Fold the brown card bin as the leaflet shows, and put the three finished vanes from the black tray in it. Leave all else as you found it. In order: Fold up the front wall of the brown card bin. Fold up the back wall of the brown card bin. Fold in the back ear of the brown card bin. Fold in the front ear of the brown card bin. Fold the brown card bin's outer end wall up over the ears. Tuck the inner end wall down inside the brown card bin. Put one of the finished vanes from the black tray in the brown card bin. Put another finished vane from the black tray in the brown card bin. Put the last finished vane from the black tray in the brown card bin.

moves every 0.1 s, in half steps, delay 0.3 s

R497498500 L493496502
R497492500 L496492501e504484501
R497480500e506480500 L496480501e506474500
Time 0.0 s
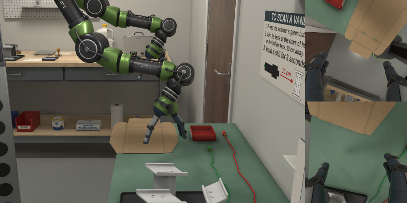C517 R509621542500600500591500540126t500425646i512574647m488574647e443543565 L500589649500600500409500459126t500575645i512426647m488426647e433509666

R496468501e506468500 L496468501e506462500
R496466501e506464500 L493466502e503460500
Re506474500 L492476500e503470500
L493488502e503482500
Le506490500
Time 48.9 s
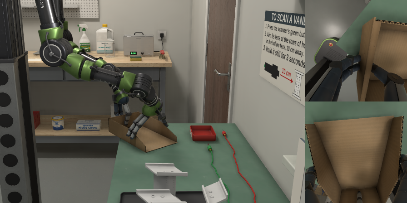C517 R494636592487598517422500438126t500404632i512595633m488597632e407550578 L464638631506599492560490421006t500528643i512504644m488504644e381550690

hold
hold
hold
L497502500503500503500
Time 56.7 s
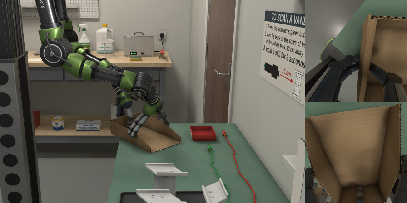C517 R495635593487598516422500438126t500399628i512599631m488598631e407550578 L466640628499600502562502422005t500525643i512502645m488503645e389550685

Lt500516502i500478501m500471502
Lt500511501i500475501
Lt500502501m500484501
L499498499t500497500m500493500
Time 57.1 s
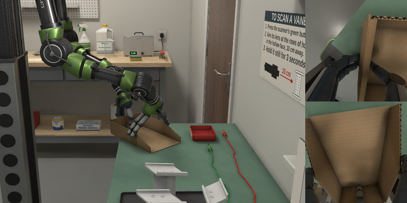C517 R495635593487598516422500438126t500399628i512599631m488598631e407550578 L466640628499600502562502422026t500534644i512491646m488492645e390550685

L500486497499500499500t500494500i500496500
L504472493494500494500t500494500
L506452491490500493500t500493500
L507438490489500492500
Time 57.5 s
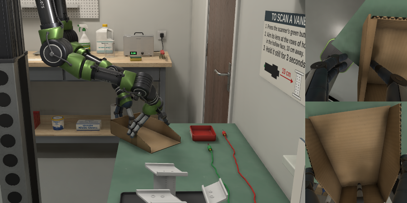C517 R495635593487598516422500438126t500399628i512599631m488598631e407550578 L466640628499600502562502422051t500539645i512471647m488471647e390550685

L504426496487500490500
L496422504490500490500
L482442522493500493500t500499500
L471468536496500496500
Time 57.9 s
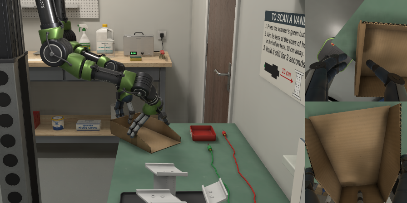C517 R495635593487598516422500438126t500399628i512599631m488598631e407550578 L468632626503600497562496422045t500532645i512470647m488470647e387550686

L472498534
L483516520
L493524507
L499526501
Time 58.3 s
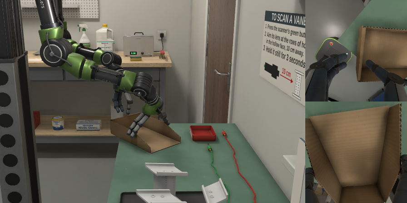C517 R495635593487598516422500438126t500399628i512599631m488598631e407550578 L465623629507599492562490422044t500531645i512470647m488470647e380550691

L500524500
L499524499
L496522501
hold
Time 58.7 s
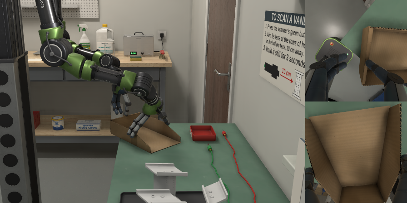C517 R495635593487598516422500438126t500399628i512599631m488598631e407550578 L464627631507599492562489422043t500531645i512470647m488470647e378550692

Lt500502502
Lt500503502
hold
Lt500503502
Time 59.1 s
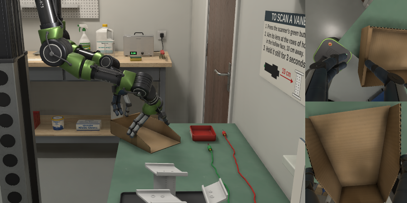C517 R495635593487598516422500438126t500399628i512599631m488598631e408549578 L464627630508599490562487422042t500530644i512470647m488470647e378550692

Rt500502501i500499500m500501500 L493514504t500507502i500496500m500496500
Rt500504504i500496502m500498502 L493492504t500517502i500488500m500488500
L494462506t500522501i500486500m500486500
R503500494t500504503 L496430513504502501500t500522500
R505500489i500499501 L496406527506504500500t500506500i500495500
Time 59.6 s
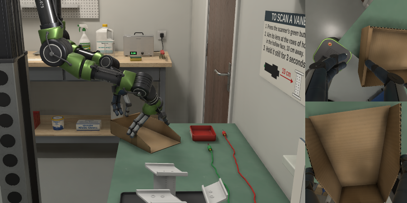C517 R495635593487598516422500438126t500400629i512598632m488599631e408550578 L464627631508599490562487422045t500531645i512468647m488469647e378550692

R510500484t500503502 L491400555508510497500t500496500
R510500481 L489398578511514494500t500493500
R510500476499504501500i500498502m500497502 L486400595514518491500
R505500466500508500500 L485398602514518488500
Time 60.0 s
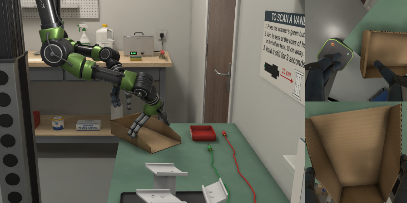C517 R496635592487598517422500438126t500401630i512597632m488599631e408550578 L463616634508599493561490421077t500551646i512457647m488456647e375550694

R503500445500518500500 L486398603514518488500
R503500425500524500500 L486398603514518491500
R503500411500530500500 L486400603514518491500
R504500404500530500500 L486400603515518490500
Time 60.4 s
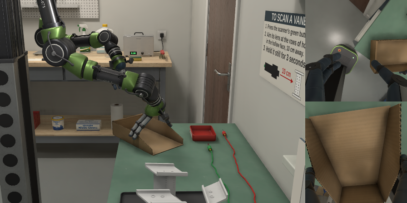C517 R497635587488598517420500440126t500401630i512597633m488598632e410549577 L462599649513599499552492415072t500545646i512456647m488456647e366549696

R504500404499530501500 L487400602515518490500
R504500404497530500500 L486404598515518490500
R504500404497532500500 L488430572511514494500
R504500404499532499500 L494462541
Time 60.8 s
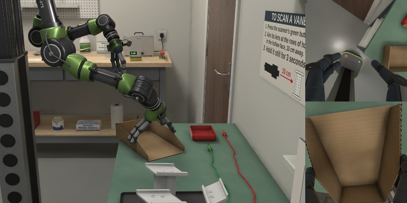C517 R498635572490598519411500454126t500401630i512597633m488598632e410549575 L460582667519598504542496410072t500545646i512456647m488456647e359547693

R504500404500532500500
R504502407500530500500
R503500419499526501500
R502500438497520500500
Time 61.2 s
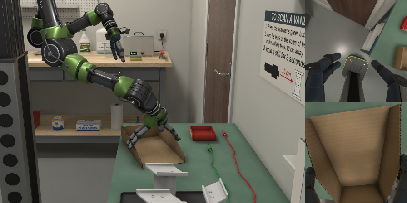C517 R499635556494598520404500471126t500401630i512597633m488598632e412549572 L458571678523597508535499406072t500545646i512456647m488456647e358547688

R499500463
hold
R499500496500502500500
hold
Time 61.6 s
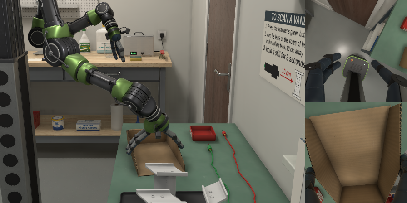C517 R500635544497598521401500484126t500401630i512597633m488598632e414548568 L459571678523597508535500406072t500545646i512456647m488456647e359547688

hold
Ri500498501m500499501
Rt500501500i500499500
Rt500499500i500501500m500501500
Rt500498499i500502499m500502499
Rt500498499
hold
R499496501
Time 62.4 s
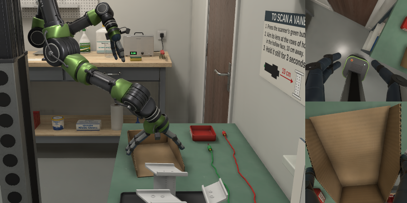C517 R500635541497598521401500487126t500400629i512597632m488599631e415548567 L459571678523597508535500406072t500545646i512456647m488456647e359547688

R499470501
R497440500
R497412492497498500500i500502499m500501499
R497402480497494500500t500499499i500503498
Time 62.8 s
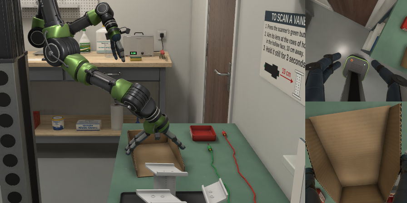C517 R500635541497598521401500487126t500398628i512599632m488601630e415548567 L459571678523597509535500406072t500545646i512456647m488456647e359547688

R498400448493484499500i500502498
R497402414489472497500m500501499
R498406387484464496500i500501498
R497408377484460496500t500500499
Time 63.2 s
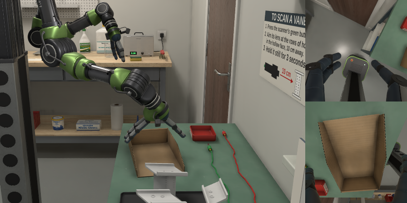C517 R500621539497598519401500485126t500398628i512601630m488601630e411548569 L459571678523597509535500407072t500545646i512456647m488456647e359547688

R495414373483460495500i500501499
R494418369483458492500
R494432363483454489500
R493442357483450486500
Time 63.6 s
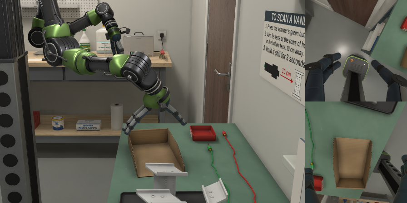C517 R500605521497599510406501465126t500398627i512600630m488602629e416547563 L459571678523597508535500406072t500545646i512456647m488456647e359547688

R493450354484448485500
R492454353484448485500
R492454353483448483500
R492454353483448483500
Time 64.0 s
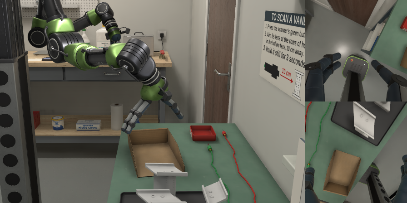C517 R499594497503600500420502441126t500400629i512601629m488602629e423542551 L459571678523597508535500406072t500545646i512456647m488456647e359547688

R492454353483448483500
R492456359483450483500
R494466400487464487500
R496478446493480493500
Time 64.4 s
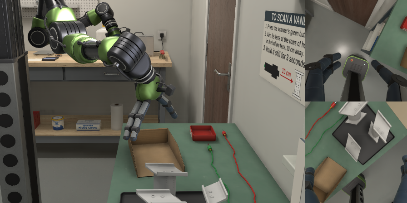C517 R499587471514599493442503419126t500400629i512601629m488602629e429531533 L459571678523597508535500406072t500545646i512456647m488456647e359547688

hold
hold
hold
hold
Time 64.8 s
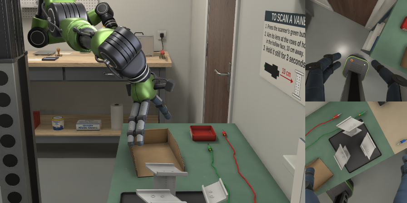C517 R498582455522597491459501409126t500400629i512601629m488602629e433516517 L459571678523597509535500406072t500545646i512456647m488456647e359547688

hold
B500497500
B502489500
B504476500
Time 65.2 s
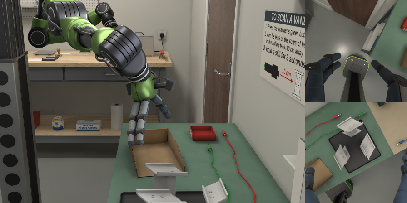C517 R498582455522597490459500409126t500400629i512601629m488602629e433516517 L459571678523597508535500407072t500545646i512456647m488456647e359547688

B505464500
B506455500
B507450500
B507449500
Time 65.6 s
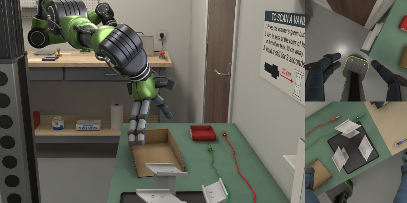C517 R500580450522597490459500409126t500400629i512601629m488602629e435516512 L460571674523597508535499406072t500545646i512456647m488456647e360547684

B506453500
B505462500
L493500513 B504474500
B502487500
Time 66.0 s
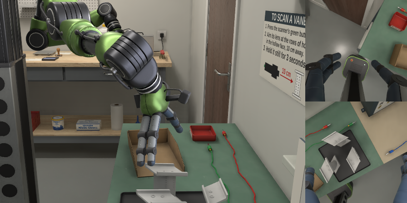C517 R505583428522597491459500409126t500400629i512601629m488602629e439516493 L465571651523597509535500406072t500545646i512456647m488456647e365547665

hold
hold
hold
hold
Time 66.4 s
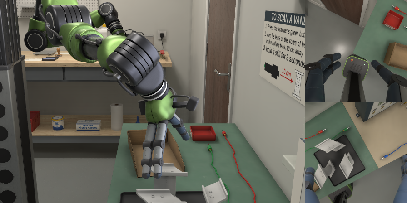C517 R507582419522597491459500409126t500400629i512601629m488602629e442517483 L467571642523597509535500407072t500545646i512456647m488456647e367547652

hold
hold
hold
hold
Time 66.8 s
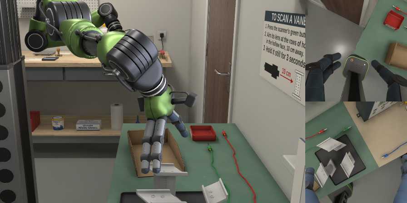C517 R507581420522597490459500409126t500400629i512601629m488602629e442516482 L467571644523597508536500407072t500545646i512456647m488456647e367547653

hold
R520514525500526500500t500507505i500492505m500493505
R543536542500554500500t500513509i500487508m500487508
R563556558501574501500i500487509m500487508
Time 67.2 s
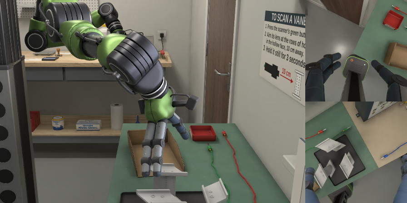C517 R507582419522597490459500409126t500400629i512601629m488602629e442516482 L467571643523597509535500406072t500545646i512456647m488456647e367547653

R570558563501580501500t500510507i500489508m500489507 L500500500
R572556564501580499500t500512508i500488508m500489507
R570556565501580499500t500512507i500485508m500488508
R569554564499580499500t500512505i500485506m500488507
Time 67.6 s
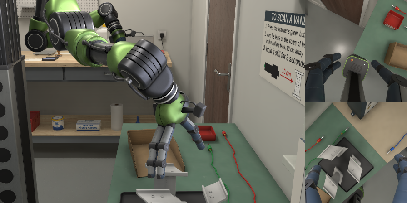C517 R514588426517597485434500425126t500412637i512589637m488590637e442522489 L467571643523597509535500407072t500545646i512456647m488456647e367547653

R567554563499578499500t500512502i500487503m500488504
R565554560499572499500t500511501i500490501m500488502
R560548553500564497500t500513500i500487500m500489501
R542532538500542497500t500512500i500488500m500487500
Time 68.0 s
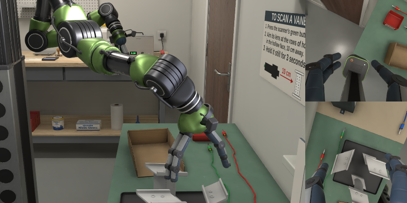C517 R525597435509598481410500457126t500424644i512575645m488578644e445529500 L467571643523597509535500407072t500545646i512456647m488456647e367547653

R522514521t500512500i500488500m500488500
R504502507499506499500t500512500i500488500m500488500
Rt500512500i500488500m500488500
Rt500505500i500495500m500489500
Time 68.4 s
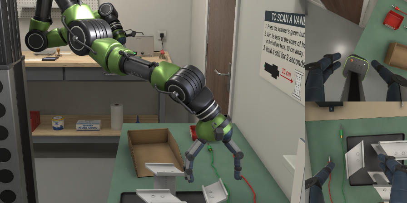C517 R536606444501598479400500496100t500441645i512557646m488560647e451528506 L467571643523597509535500406072t500545646i512456647m488456647e367547653

R497498503500500500500t500504500i500496500m500495500
Ri500499500m500499500
R500508503494500500500t500507500i500495500m500497500
R501526501484500499500t500502500i500498500m500498500
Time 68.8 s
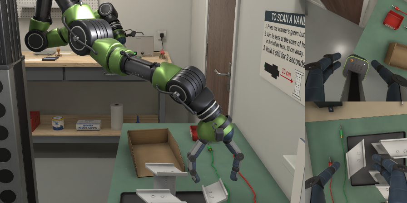C517 R536606444501598479400500497077t500453645i512546646m488547646e452528506 L467571643523597509535500406072t500545646i512456647m488456647e367547653

R503544503479500499500t500499500i500499500
R501550501t500498500
R500540500490500499500
R499522501
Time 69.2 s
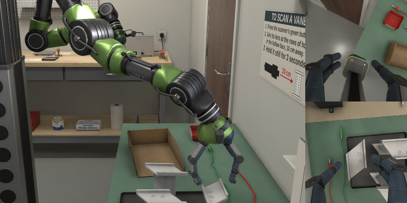C517 R536609444501597474400500497070t500457645i512543646m488545647e452528507 L467571643523597509535500406072t500545646i512456647m488456647e367547653

hold
R497500503
R497496503500500500500
hold
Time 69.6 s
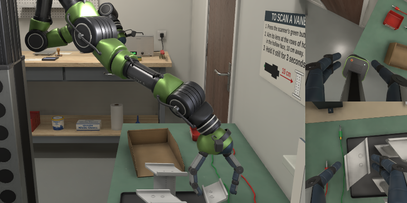C517 R537616444501595469400500497072t500455645i512544646m488545647e455526507 L467571643523597509535500406072t500545646i512456647m488456647e367547653

Rt500508500i500492500m500492500
Rt500512500i500488500m500488500
R497498500t500512500i500488500m500488500
Rt500512500i500497500m500488500
Rt500504499i500497499m500497499
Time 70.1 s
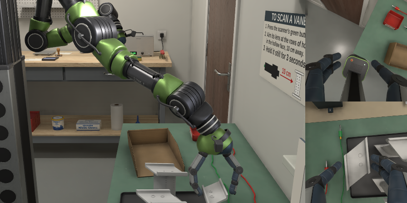C517 R537616444501595469400500497064t500459646i512540647m488541647e455526507 L467571643523597509535500406072t500545646i512456647m488456647e367547653

Rt500514496i500489498m500490498
R499498501t500524493i500480496m500481496
Rt500527491i500477495m500478495
R499486501i500476495m500477495
R497466503t500527492
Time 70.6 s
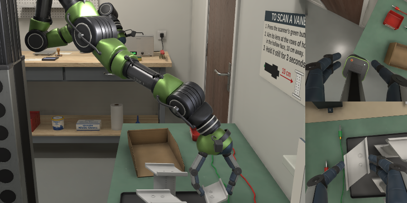C517 R537616444501595469400500497053t500466645i512536646m488536647e455526507 L467571643523597509535500406072t500545646i512456647m488456647e367547653

R497442511500498500500t500526492
R495418534500494500500
R493414568499486499500
R489434609499478499500
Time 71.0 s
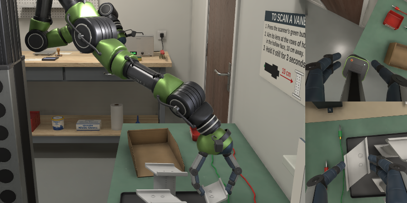C517 R537615444501595469400500497052t500467645i512536647m488536647e454527507 L467571643523597509535500406072t500545646i512456647m488456647e367547653

R488456639500472500500
R487472654500470500500
R487478657500468500500
R488480656500468500500
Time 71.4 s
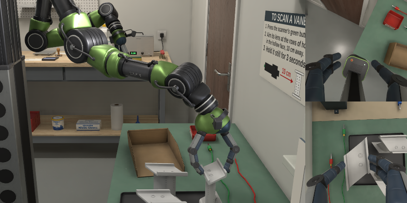C517 R536603453503595469400501491052t500467645i512536647m488536647e445536516 L467571643523597509535500406072t500545646i512456647m488456647e367547653

R488480656500468500500
R488480656500468500500
R484480657500466500500
R477482653500462500500
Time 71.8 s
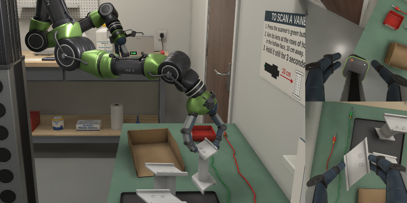C517 R534600479509595470404500473052t500467645i512536647m488536647e434544529 L467571643523597509535500407072t500545646i512456647m488456647e367547653

R467486646501456501500
R453490635501448501500
R443492625501440501500
R433496618500436500500
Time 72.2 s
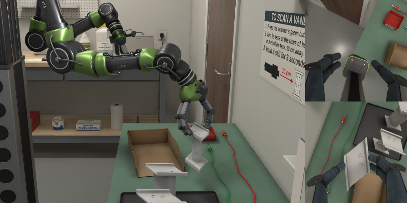C517 R532597505514595472411500454052t500467645i512536647m488536647e425548537 L467571643523597509535500406072t500545646i512456647m488456647e367547653

R430496616500432500500
R427498613500432500500
R428498611501430501500
R428498611501432501500
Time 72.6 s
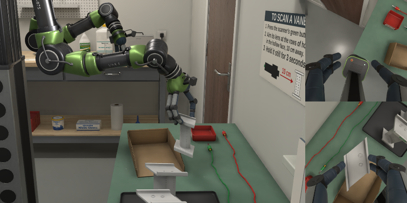C517 R524597527522595478430499428052t500467645i512536647m488536647e414550542 L467571643523597509535500406072t500545646i512456647m488456647e367547653

R428498611501432501500
R427498613503432500500
R427498613503430500500
R427498613501430501500
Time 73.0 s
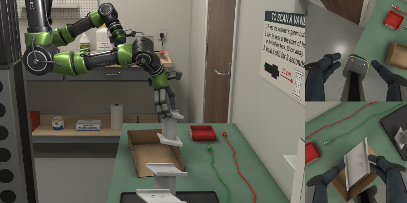C517 R512597546529595488464499407052t500467645i512536647m488536647e403550544 L467571643523597509535500406072t500545646i512456647m488456647e367547653

R438498596501440501500
R460498561501462501500
hold
hold
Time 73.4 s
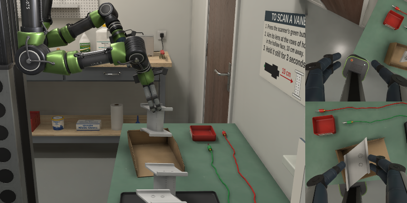C517 R499597565531595500503499400052t500467645i512536647m488536647e396550543 L467571643523597508535500406072t500545646i512456647m488456647e367547653

hold
hold
hold
R497522500500504497500
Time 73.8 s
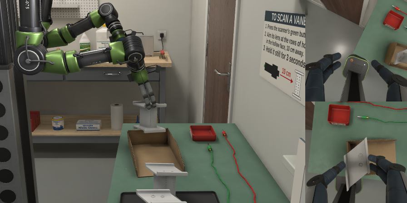C517 R495597573530595505519500402052t500467645i512536647m488536647e395550543 L467571643523597508535500406072t500545646i512456647m488456647e368547653

R497548497499506496500
R497572497
R497574497
R497562500
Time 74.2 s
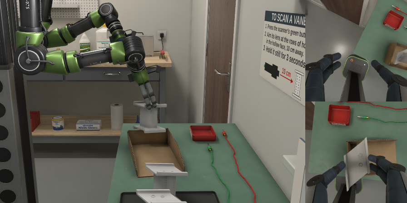C517 R495598573530595506519500402052t500467645i512536647m488536647e395550543 L467571643523597508535500406072t500545646i512456647m488456647e367547653

R497548500
R497532500
R497522500
hold
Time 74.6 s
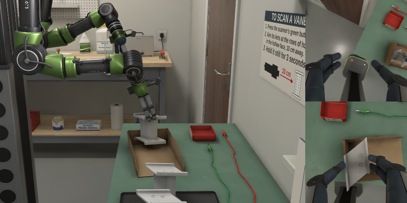C517 R495611573531595504516499401052t500467645i512536647m488536647e394550543 L467571643523597508535500406072t500545646i512456647m488456647e368547653

R497502500
hold
hold
R497500500t500520495i500482496m500482496
